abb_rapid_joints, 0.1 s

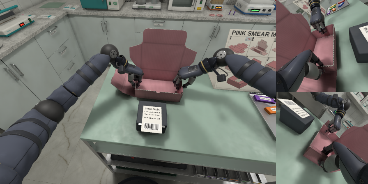R joints 71 52 -75 81 115 -64 -62, 565 -218 915, 3 10 -99, 15 98 10, 2, tips 16 39 123, 24 57 124, 6 57 124, -10 43 55, -22 41 51. L joints 58 17 -49 77 72 -79 -22, 578 10 911, -12 -2 -99, -37 93 2, 0, tips 10 -40 123, 17 -49 124, 6 -45 63, -10 -43 56, -22 -42 51. Torso joints 673. Base. Head 0 49. Camera 124 0 1382, 66 0 -75, 0 -100 0
T_ROB_R: MoveAbsJ [71.2,51.7,-74.6,81.5,115.3,-64.4,-62.5], vmax, fine, tool0;
T_ROB_R: g_MoveTo 2.5;
T_ROB_R: Set_thumb [16.4,39.4,122.7];
T_ROB_R: Set_index [23.8,56.8,124.4];
T_ROB_R: Set_middle [6.1,57.0,123.9];
T_ROB_R: Set_ring [-9.8,43.0,55.4];
T_ROB_R: Set_little [-21.9,41.4,50.5];
T_ROB_L: MoveAbsJ [58.2,16.7,-48.8,76.9,72.0,-78.7,-22.3], vmax, fine, tool0;
T_ROB_L: g_MoveTo 0.0;
T_ROB_L: Set_thumb [9.8,-40.2,122.8];
T_ROB_L: Set_index [17.4,-48.7,124.5];
T_ROB_L: Set_middle [6.5,-44.8,62.6];
T_ROB_L: Set_ring [-10.4,-43.1,55.9];
T_ROB_L: Set_little [-22.2,-42.1,51.2];
Set_torso [672.8];
Set_base [0.0,0.0,0.0];
Set_head [0.1,48.9];

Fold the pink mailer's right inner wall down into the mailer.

T_ROB_R: MoveAbsJ [73.6,49.1,-78.2,81.0,109.1,-66.5,-57.3], vmax, fine, tool0;
T_ROB_R: g_MoveTo 0.1;
T_ROB_R: Set_thumb [21.3,74.9,101.9];
T_ROB_R: Set_index [20.2,39.3,116.4];
T_ROB_R: Set_middle [4.9,38.8,113.9];
T_ROB_R: Set_ring [-9.9,43.0,55.9];
T_ROB_R: Set_little [-21.5,41.5,50.6];
T_ROB_L: MoveAbsJ [58.4,16.4,-48.9,75.9,72.2,-79.0,-22.9], vmax, fine, tool0;
T_ROB_L: Set_thumb [20.3,-77.1,100.8];
T_ROB_L: Set_index [25.2,-13.2,99.4];
T_ROB_L: Set_middle [6.5,-44.9,62.6];
T_ROB_L: Set_ring [-10.7,-43.1,55.5];
T_ROB_L: Set_little [-21.8,-42.1,51.2];
Set_torso [671.6];
Set_head [0.2,48.8];
